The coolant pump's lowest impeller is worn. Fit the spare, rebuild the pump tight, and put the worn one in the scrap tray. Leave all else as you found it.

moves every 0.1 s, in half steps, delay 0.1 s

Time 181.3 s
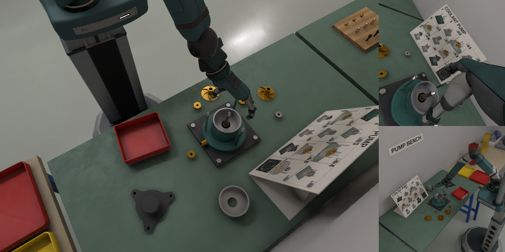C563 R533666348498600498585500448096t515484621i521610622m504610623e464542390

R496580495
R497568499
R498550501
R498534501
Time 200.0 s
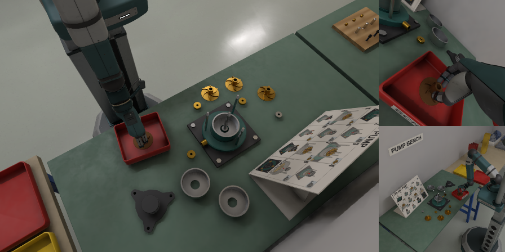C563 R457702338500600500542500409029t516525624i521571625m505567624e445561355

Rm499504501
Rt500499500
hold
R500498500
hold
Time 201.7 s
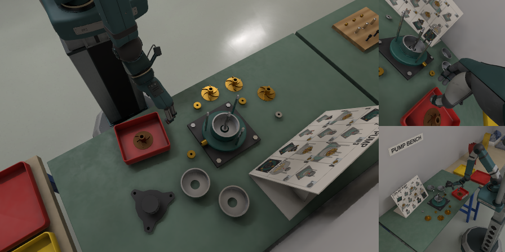C563 R482673349500600500566500425040t515519624i521574625m504574625e448535381

R597458542502476499500
R600464543499476498500
R600474543499476498500
R601484545500476500500
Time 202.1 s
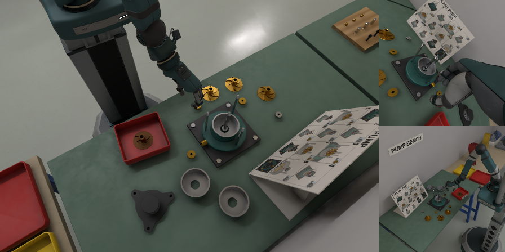C563 R502665358500600500579500438040t515519624i521574625m504574625e451531393

R601492547502478499500
R602496549502480499500
R602502549501480497500
R603510546499480498500
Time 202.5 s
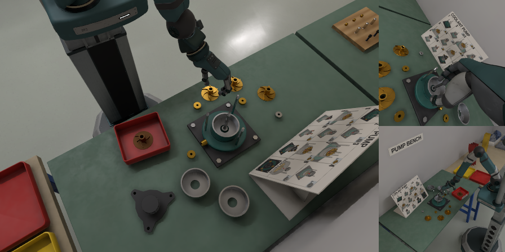C563 R523663367499600500588501452040t515519624i521574625m504574625e458533398

R601518545500482500500
R598526544502484499500
R595536543501486497500
R591544542499486498500
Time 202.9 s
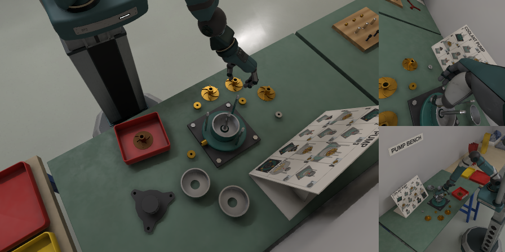C563 R545667376499600500593501464040t515519624i521574625m504574625e469540401

R588552541499488498500
R590556539499488498500
R588558539499490498500
R586556540501490497500
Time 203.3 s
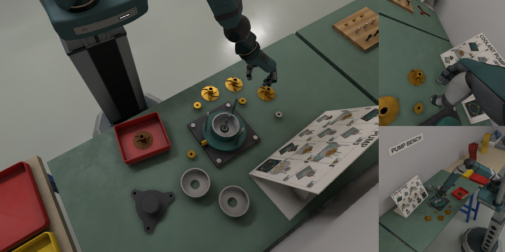C563 R564678384499600500596501473040t515519624i521574625m504574625e482554403

R576554536501492497500
R560554529499492498500
R541552519
R520544507
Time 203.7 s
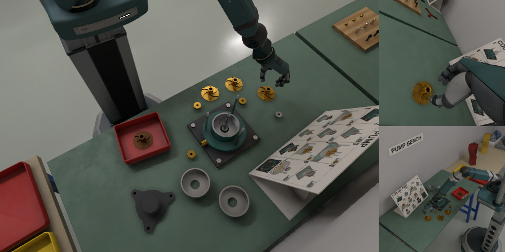C563 R579690392499600500598501479040t515519624i521574625m504574625e491570406

R504528500
R499512498
hold
hold
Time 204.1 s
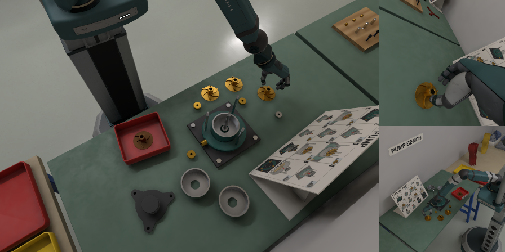C563 R580695392500600500598500479040t515519624i521574625m504574625e493577407

R499514498
R499526498
R499532498
R499528498
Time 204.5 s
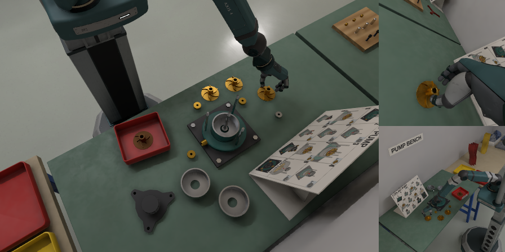C563 R580698392500600500598500479040t515519624i521574625m504574625e494579406

R498524501
R500518500
hold
hold
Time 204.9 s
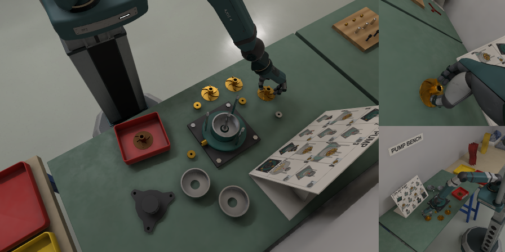C563 R580703392500600500598500479040t515519624i521574625m504574625e495583406

hold
hold
Rt500511500i500488500m500489500
hold
R497500499t500511500i500488500m500488500
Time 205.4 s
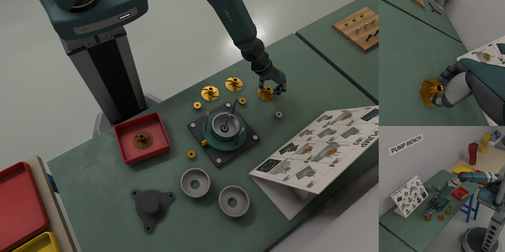C563 R580703392500600500598500479031t515524624i521569626m504569625e495584406

Rt500508500m500495500
R500500500t500498500i500499500m500501500
Rt500505498i500495498m500500499
Rt501513495i499490496m500497498
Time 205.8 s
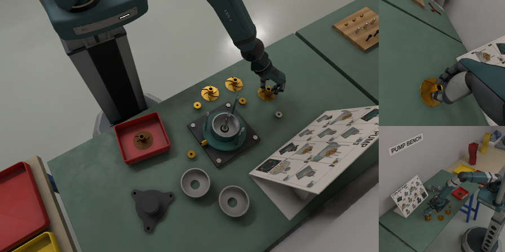C563 R580703392500600500598500479019t515529624i521563626m504562625e495583406

Rt502519494i499488496m500494498
hold
R500500500t502517495i499486496m501496499
Rt502517495i499485495m501495499
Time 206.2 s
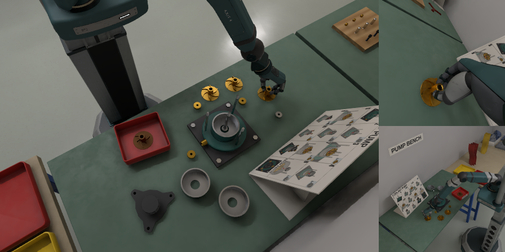C563 R580703392500600500598500479014t515531623i521561625m504560624e495584406

hold
R499496498t502518494
R499486498
R497474499t502512497i500490497m500498499
R495464498t502513496i500489496m500497498
R487448488500502500500t502512497i500490497
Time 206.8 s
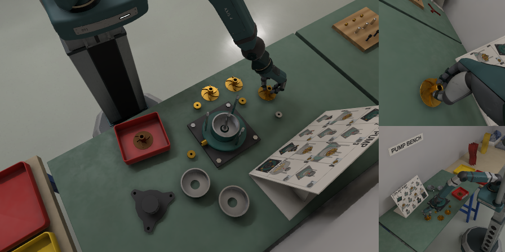C563 R580701391500600500598500479014t515531624i521561625m504559625e494581406

R474432476500506500500t502514496i499488496
R463424465500508500500t502517495i499487496m500496499
R456422457500510500500t503519494i498486495
R452420452500510500500m500495498
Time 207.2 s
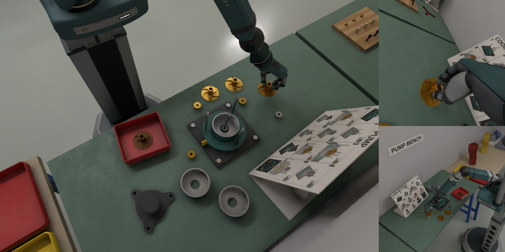C563 R575688387500600500597500476014t515531624i522561626m504559624e490568404

R448418453501510502500t503519493i498484494m500493497
R445420450501510502500
R443426447501512502500
R441434441501514502500
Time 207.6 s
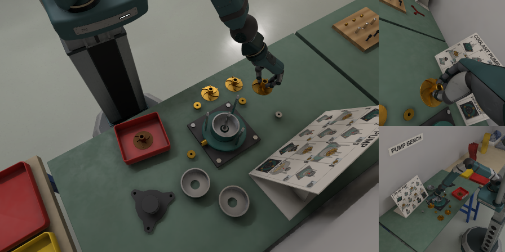C563 R564671377501600500595499468013t516531624i520561626m503558624e480552401

R437444434501516502500t501519493i500484494m501495498
R433456429500516500500
R427466427500518500500
R429476431501518502500
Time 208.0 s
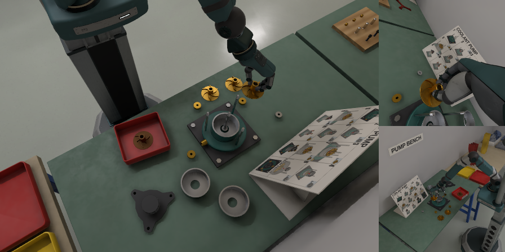C563 R551659364501600500590500457013t516531624i521561626m504558624e469541398

R436484439501516502500
R445496444498514501500
R450510448498512501500
R464522460501508502500
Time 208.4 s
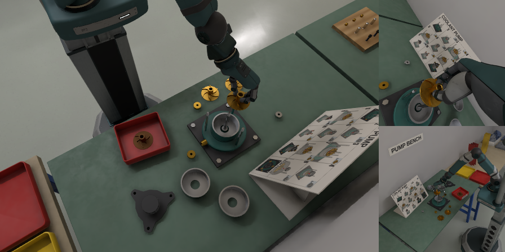C563 R538655351501600500585500447013t516532624i522561626m504558624e461537394

R481530479501504502500
R495524493
hold
R497500499
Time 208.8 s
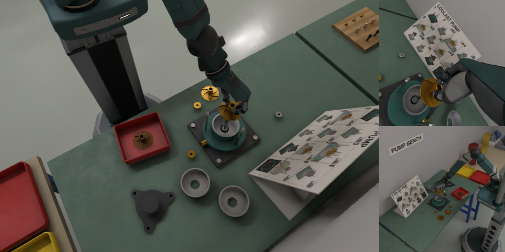C563 R533661346500600500582501443013t516532624i522561626m504558624e462539390

hold
hold
R500504500
R501510502
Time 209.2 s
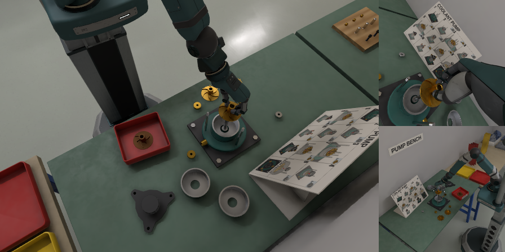C563 R533661346500600500582500443013t516532624i522561626m504558624e462539390

R501514502499500498500
R500512500
R498510501
R498508501
